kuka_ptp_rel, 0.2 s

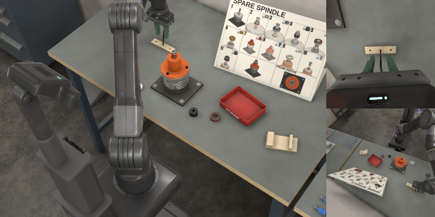R joints -36 52 53 0 75 32, 619 328 74, -1 0 -100, -6 100 0, 34. Torso joints 421. Base. Camera -405 -671 1349, 43 45 -78, 64 -77 -9

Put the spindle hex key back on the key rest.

PTP_REL {A1 -0.06, A2 -1.29, A3 -1.27, A4 -0.16, A5 2.39, A6 0.35}
